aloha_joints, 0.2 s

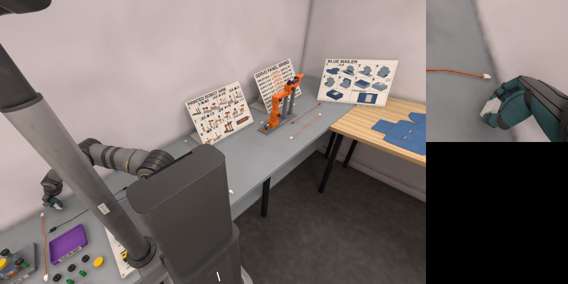R joints -37 74 9 54 -20 17 12, 527 429 30, 0 0 -100, 75 67 0, 25, tips 13 19 105, 20 56 106, 5 56 105. Torso joints 585. Base. Camera -440 86 785, 66 -42 -62, -60 -79 -11
[-0.646, 1.285, 0.154, 0.939, -0.346, 0.290, 0.210, 0.31, 0.013, 0.019, 0.105, 0.020, 0.056, 0.106, 0.005, 0.056, 0.105, 0.585, 0.000, 0.000, 0.000]

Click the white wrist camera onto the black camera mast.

[-0.559, 1.143, 0.211, 1.115, -0.336, 0.293, 0.157, 0.12, 0.014, 0.035, 0.101, 0.019, 0.047, 0.103, 0.005, 0.049, 0.103, 0.585, 0.000, 0.000, 0.000]
